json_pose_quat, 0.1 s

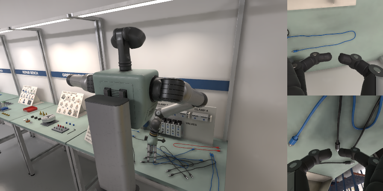R 252 -3 39, -19 18 -96, -81 -58 5, 11, tips 0 -15 129, 23 103 129, 0 13 131, -23 101 131. L 457 501 203, 6 -3 -100, 34 94 0, 11, tips 0 15 129, 23 -101 130, 0 -14 131, -23 -101 130. Base. Camera -594 -458 793, 83 47 -31, 48 -88 -5
{"right": {"position": [0.252, -0.003, 0.039], "rotation": [0.036, -0.880, 0.455, 0.129], "gripper": 0.011, "thumb": [0.000, -0.015, 0.129], "index": [0.023, 0.103, 0.129], "middle": [0.000, 0.013, 0.131], "ring": [-0.023, 0.101, 0.131]}, "left": {"position": [0.457, 0.501, 0.203], "rotation": [0.034, 0.173, 0.984, -0.007], "gripper": 0.011, "thumb": [0.000, 0.015, 0.129], "index": [0.023, -0.101, 0.130], "middle": [0.000, -0.014, 0.131], "ring": [-0.023, -0.101, 0.130]}, "base": [0.000, 0.000, 0.000]}

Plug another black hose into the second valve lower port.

{"right": {"index": [0.023, 0.102, 0.128], "ring": [-0.023, 0.104, 0.129]}, "left": {"thumb": [0.000, 0.016, 0.129], "index": [0.023, -0.103, 0.129], "ring": [-0.023, -0.103, 0.129]}}
